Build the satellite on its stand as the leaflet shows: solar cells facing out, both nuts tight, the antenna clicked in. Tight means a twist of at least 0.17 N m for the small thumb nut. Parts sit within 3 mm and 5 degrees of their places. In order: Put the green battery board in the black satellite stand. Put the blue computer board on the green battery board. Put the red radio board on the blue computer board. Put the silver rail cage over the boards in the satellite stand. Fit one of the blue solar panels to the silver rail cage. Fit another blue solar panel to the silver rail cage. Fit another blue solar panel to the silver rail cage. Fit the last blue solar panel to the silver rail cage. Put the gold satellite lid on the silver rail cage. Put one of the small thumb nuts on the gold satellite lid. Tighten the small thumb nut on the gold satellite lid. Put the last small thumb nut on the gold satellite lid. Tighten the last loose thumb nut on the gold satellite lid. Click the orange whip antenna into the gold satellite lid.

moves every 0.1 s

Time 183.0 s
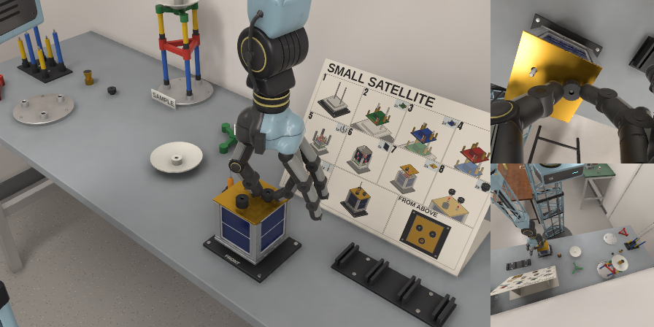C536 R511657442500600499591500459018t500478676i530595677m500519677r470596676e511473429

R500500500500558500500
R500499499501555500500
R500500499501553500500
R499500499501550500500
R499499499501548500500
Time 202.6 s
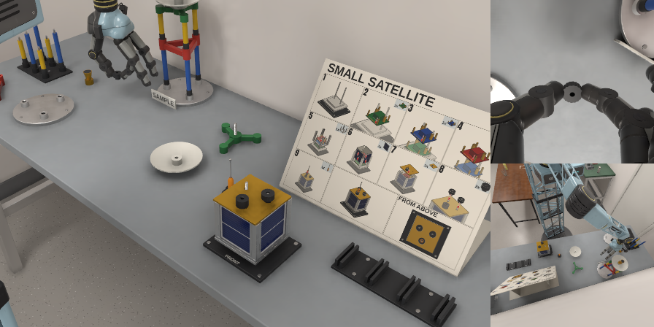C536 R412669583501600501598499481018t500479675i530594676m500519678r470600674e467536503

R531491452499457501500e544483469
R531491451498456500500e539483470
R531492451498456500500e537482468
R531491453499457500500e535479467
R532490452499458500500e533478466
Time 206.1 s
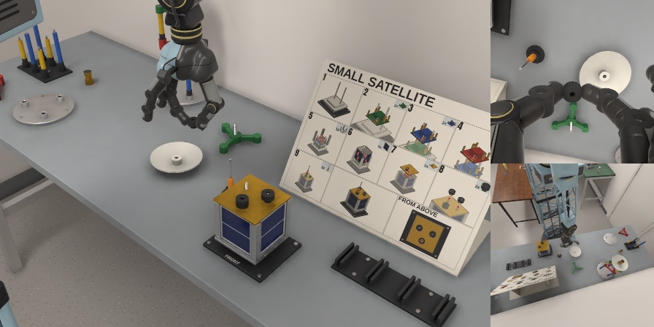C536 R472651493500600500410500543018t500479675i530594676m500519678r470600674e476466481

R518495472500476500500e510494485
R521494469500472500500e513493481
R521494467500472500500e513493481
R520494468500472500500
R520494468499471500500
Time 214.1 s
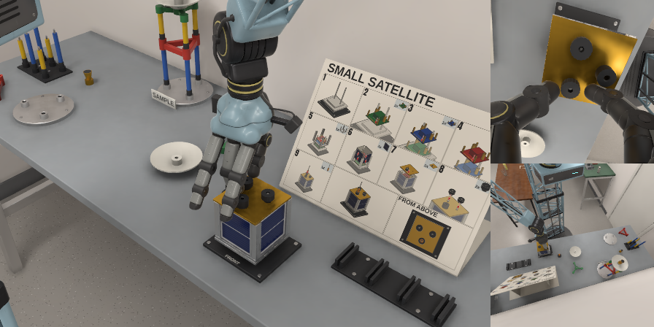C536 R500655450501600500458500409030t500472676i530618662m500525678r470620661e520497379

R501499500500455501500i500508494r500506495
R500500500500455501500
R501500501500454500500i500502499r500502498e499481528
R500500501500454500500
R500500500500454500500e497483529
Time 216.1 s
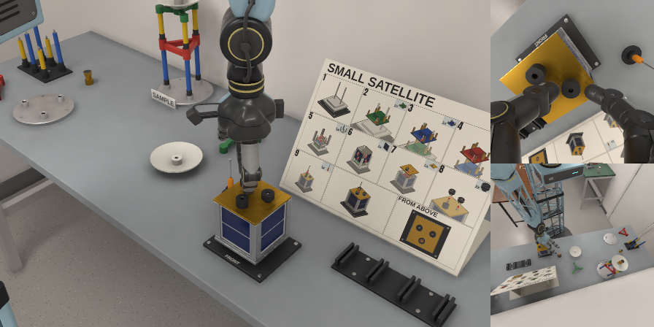C536 R500655451500600501473499596030t500472676i530622659m500525678r470625657e504470445

R500500500499442500500
R500500500499442500500
R500500499500441500500e496500509
R499500499500441500500
R499500499500441500500
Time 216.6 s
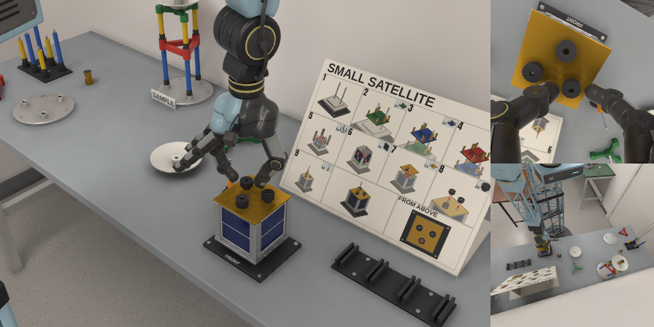C536 R500655451500600500402500522030t500472676i530622659m500525678r470625657e501470452

R499501500500442500500
R500503500500442499500i500502498e496504512
R500504499500442499500t500504500m500497500
R500504499500441500500t500505500m500496500
R500502500500457500500i500503497m500496500
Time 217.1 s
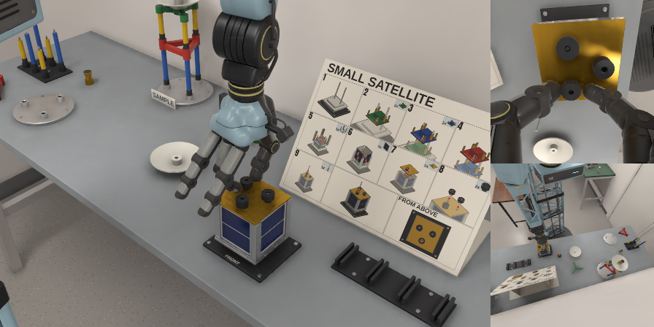C536 R500657451500600500433500426025t500475676i530621660m500523678r470625657e498472458

R500500500500482500500t500499500m500496500
R499500499500497500500m500496500
Rm500496500
R500500500m500496500
R500500501500518500500t500501500m500499500
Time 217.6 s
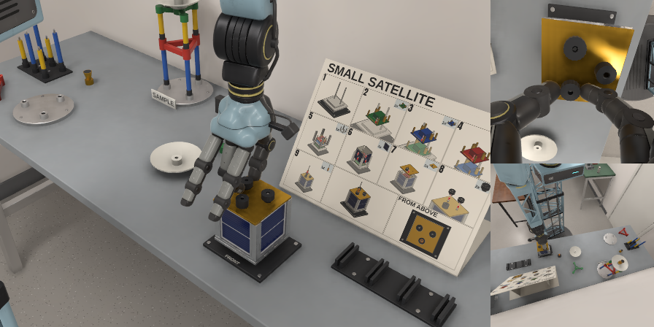C536 R500657450500600500437500422023t500473676i530621660m500519678r470625657e498472459

R500500501500541500500t500510497i500501499m500487495r500496503
R500500501500556500500t500518494i500498502m500475489r500493506
R500500501500559500500t500522491i500494505m500468484r500493506
R500499501500560500500t500520492i500492506r500492506
R500499501500559500500t500521492i500492506m500468484r500492506
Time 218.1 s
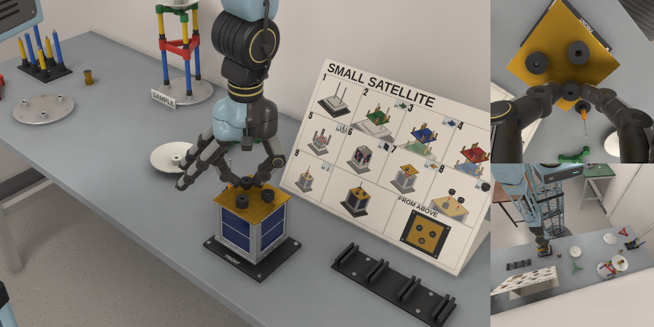C536 R500657451500600500401500512018t500476675i530614666m500518677r470616664e500472454

R500500501500559500500i500493505r500492506
R500499501500559500500i500494504r500492505
R500499500500559500500i500495503r500492505e507500484
R501500500500559500500r500492505
R501499500500562500500i500496502r500492505
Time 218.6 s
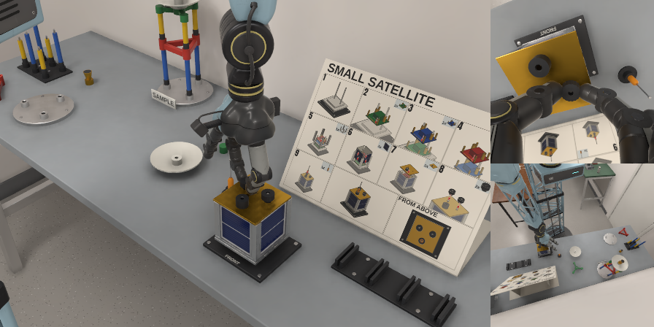C536 R500657451500600500464500593018t500477675i530606671m500518677r470604672e503472448

R500499500500561500500i500496502r500492504
R500500500501558500500i500495503r500495502
R500500500501558500500i500495503r500497501
R500499499500559500500r500496501e510502475
R500499500500559500500
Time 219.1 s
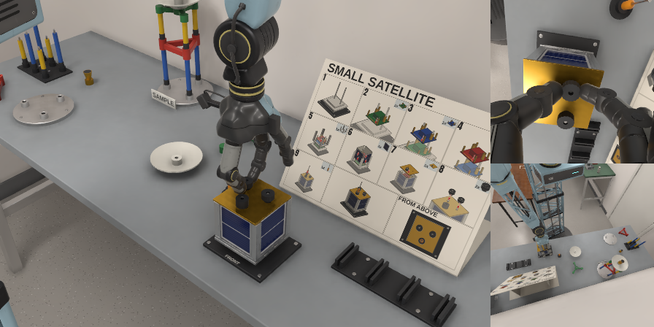C536 R501657451500600499566500575018t500477675i530600675m500518677r470596675e507473439

R500499500501559500500
R500499499501559500500
R500500500501557501500e515512453
R499500500501555500500
R499499499501553500500
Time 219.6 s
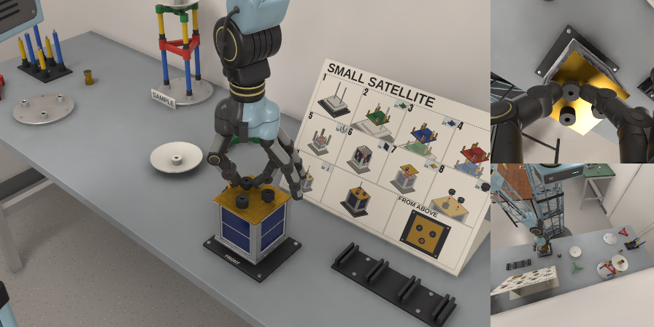C536 R501657451501600500598499480018t500477675i530599675m500518678r470594676e515478417

R499500499501551500500e510518454
R499500500500549500500e508518458
R499500500500548500500
R499500500501547500500e505519463
R499500500501547500500
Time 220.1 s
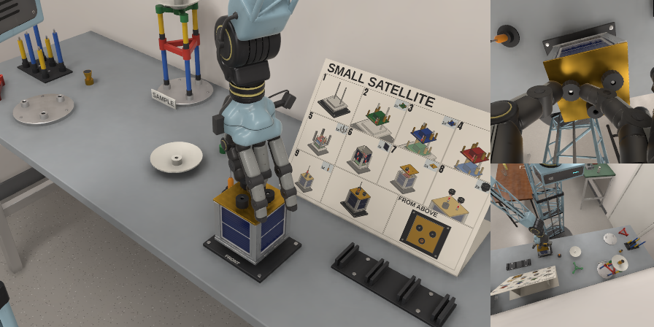C536 R501657450500600500546500411018t500477675i530599675m500518678r470594676e519487396

R499500500501547500500e502520466
R499500500500547500500
R499500501500546500500e501521470
R499500501500546500500
R499500500501546500500e499521471
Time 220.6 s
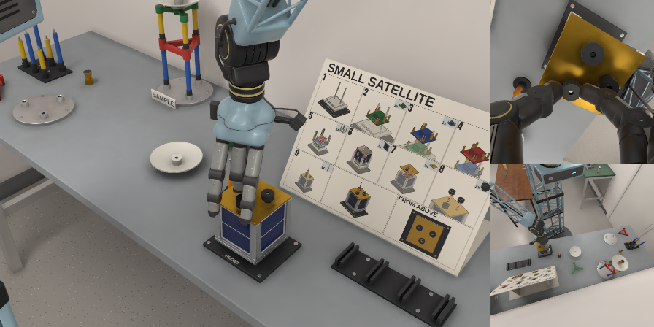C536 R500657450500600500464499407018t500477675i530599675m500518678r470594676e520498380

R499500500500546499500e498524472
R499500501500545499500t500517493m500474488
R499500501500545500500t500506498m500490497
R499500501501546500500t500499500m500500501e496524476
R499500501500539500500m500501500
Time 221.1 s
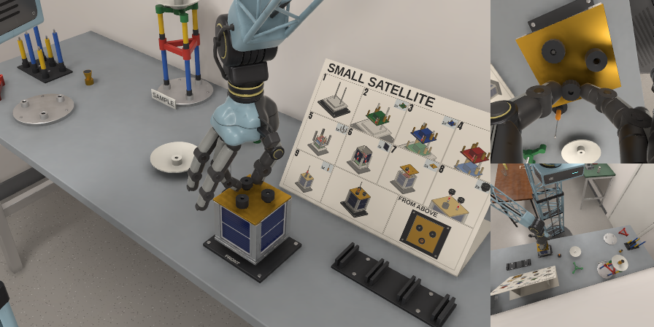C536 R500657451500600500407500464021t500475676i530599675m500519679r470594676e519510367

R500500500500522500500t500499500
Rm500500499
Rt500498499i500502499m500502499r500502499
Rt500496499m500504499
hold
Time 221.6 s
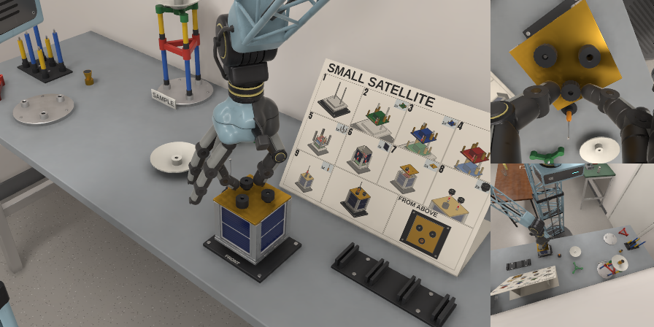C536 R500657451500600500403500475026t500472675i530601674m500522677r470595675e519512365

R500499500500493500500t500498500i500505497r500506497
R500498500500476500500t500500501i500513492m500503501r500514493e502487510
R500496500500461500500t500501501i500513491m500502501r500521488
R499496500500455500500i500512491r500517489e503474521
R500496500500454500500i500506495r500513490e502475521
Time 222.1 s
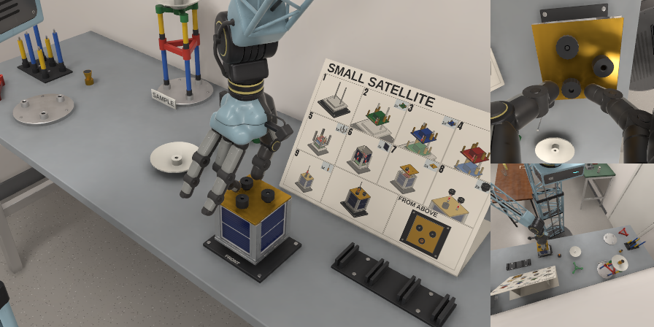C536 R500656451500600500431500427030t500472676i530612668m500525678r470615664e520504371

R500497499500454500500i500507494r500510492e501477522
R500498499500454500500r500506496
R500499500500454500500r500503498e500480526
R501500500500454500500r500502499
R501500500500455501500e499481527
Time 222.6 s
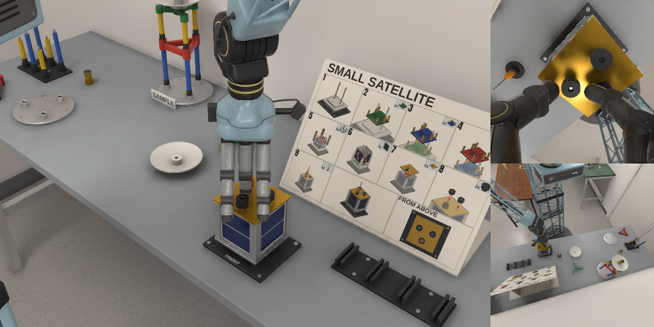C536 R501655450500600500509500400030t500472676i530613667m500525678r470624658e520493384

R501499501500455500500
R500500501500454500500e498482528
R500500500500453500500
R500500500500453500500e496483532
R500499501499453500500e495483534
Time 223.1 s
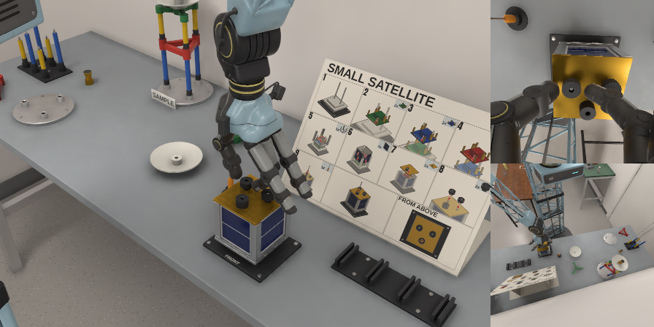C536 R501655451500600501580500440030t500472676i530613667m500525678r470625657e518484399

R500499501499452500500
R500500500500451500500
R500500500500450500500e491484540
R500500500499447500500e489485544
R500499501499443500500
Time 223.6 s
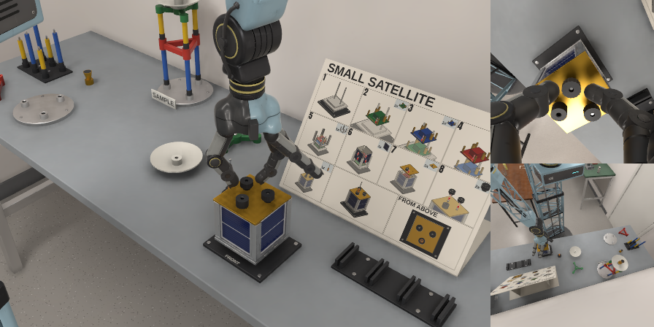C536 R501655451500600500596500529030t500472676i530613667m500525678r470625657e514475419

R500499502500441500500
R499499501500441500500
R499500499499442500500
R499500500499441500500
R499500501499441500500e490498524
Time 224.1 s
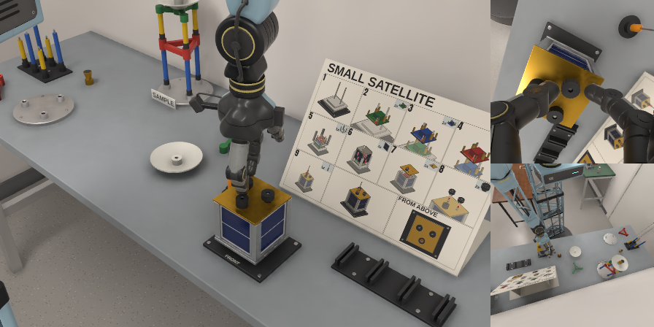C536 R501655451500600500518500598030t500472676i530613667m500525678r470625657e506471441

R499500500500441499500
R499500499500441499500
R499500499500441500500
R499500501499442500500
R500500500499442499500
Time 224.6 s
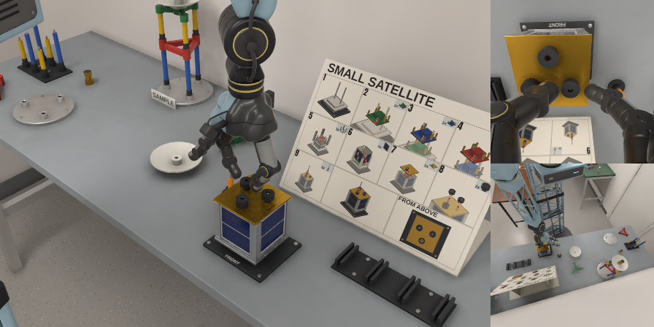C536 R500655451500600500422500563030t500472676i530613667m500525678r470625657e503470448

R500500499500441500500
R500500499500441500500
R500501499500441500500
R499503500500442500500i500512490
R499504500500442500500t500504500m500496500e495504513
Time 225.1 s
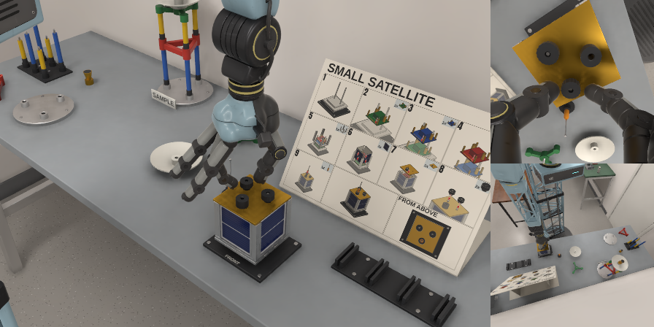C536 R500656451499600500408500460030t500472676i530616664m500525678r470625657e500471454

R500503499500442499500t500505500m500495500e494504514
R501502499500456499500t500505500m500495500
R500500500500479500500t500501500m500495500
R499500500t500499500m500495500
Rt500505499i500502498m500493498
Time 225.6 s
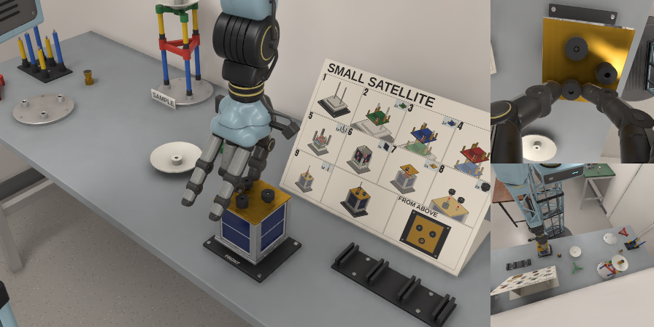C536 R500657450500600500440500420022t500474676i530622659m500520679r470625657e498472458

Rt500514495i500499501m500482492r500496503
R500500501500516500500t500522491i500495504m500472486r500493506
R500500500500539500500t500523490i500492507m500470484r500493506
R500499500500555500500t500523491i500491507m500469485r500492506
R499499501500559500500i500492506r500492506
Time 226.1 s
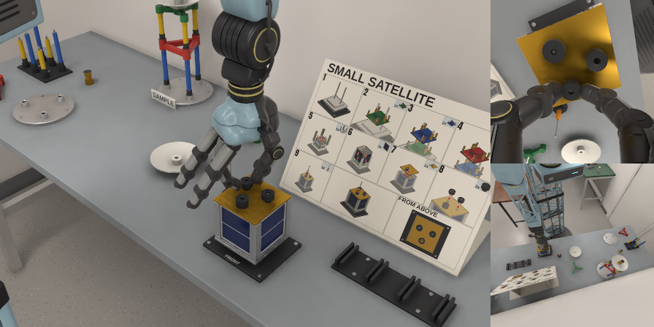C536 R500657451500600500406500466018t500477675i530614666m500518677r470616665e500472455

R500499501500560500500i500492505r500492506
R500499500500559500500i500494504r500492505
R500499500500559500500i500495503r500492505
R500500500500559500500i500494504e507500486
R500500501500559500500t500522491i500495503r500493504
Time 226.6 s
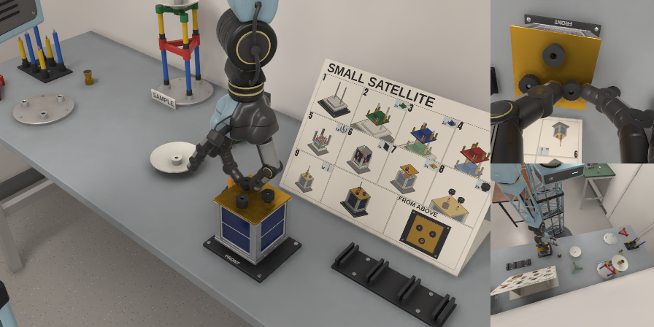C536 R500657451500600500426500567018t500477676i530605672m500518677r470605671e502472450

R500499500500560500500
R500500500500560500500
R500500501500559500500i500499500r500496502
R500499500501558500500e509501479
R500499500501558500500i500498501r500497501e511502473
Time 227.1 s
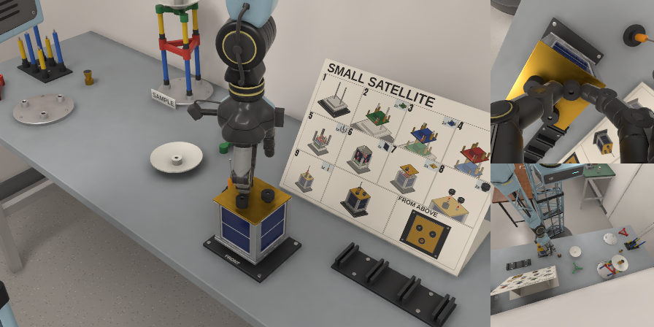C536 R501657451500600500526500597018t500477676i530601674m500518678r470599675e506472443

R500499500500559500500i500497501e513504468
R500499500500559500500i500496502r500498501
R500499500500559500500r500497501
R500499500501559500500i500497501e515512451
R500500500501557500500e515515446
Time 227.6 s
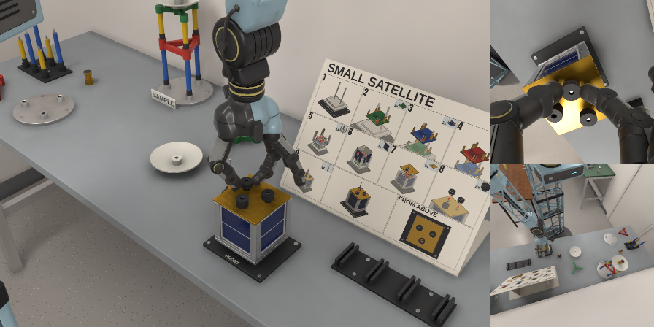C536 R501657451500600499597500522018t500477675i530596676m500518678r470594676e513476423

R500499500501554500500
R500500500501551500500e511518453
R500500500501550500500
R500499500501549500500e507519457
R500500500500549500500
